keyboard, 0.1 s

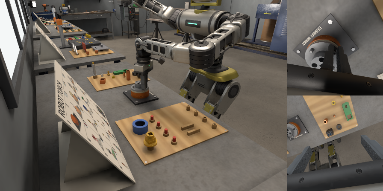R -113 95 1208, 0 100 0, -30 0 96, 110. L -6 383 890, 0 100 0, -45 0 -89, 9. Base. Camera 1236, -1 44 90, 100 2 0

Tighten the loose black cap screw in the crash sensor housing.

L> a1 s1 e12 x8
